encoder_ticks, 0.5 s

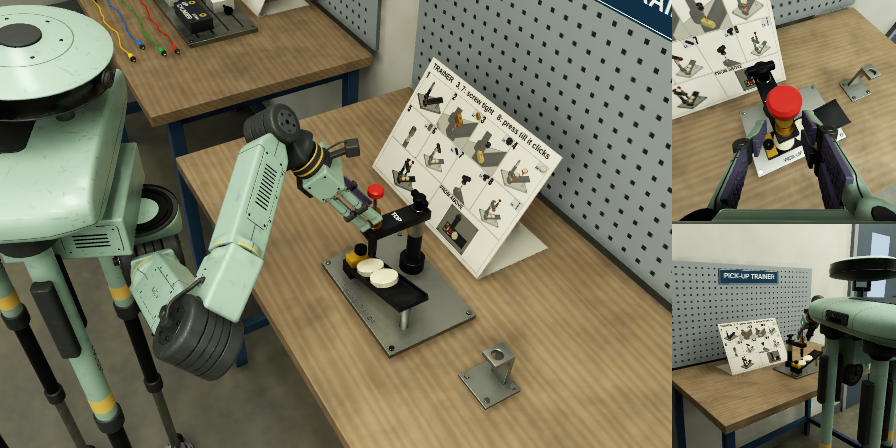R joints 73 109 -47 135 -84 90 71, 620 18 215, 64 1 -77, -1 -100 -1, 44. Torso joints 602. Base. Camera 469 -876 1037, 8 72 -69, 99 -10 1
2883,3292,1509,3588,1097,3066,2856,44,602,0,0,2048

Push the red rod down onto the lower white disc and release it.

2857,3366,1576,3466,1169,3115,2809,13,602,0,0,2048
